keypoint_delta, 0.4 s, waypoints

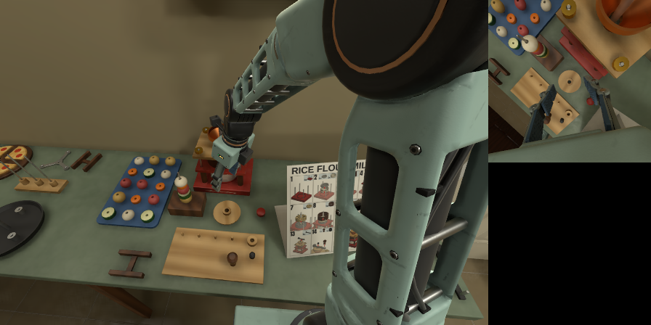R -57 516 436, -20 97 15, 58 0 81, 68. Base. Head 4 46. Camera 707, 0 72 69, 100 0 0

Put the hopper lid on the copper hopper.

R505623493522500482463501481
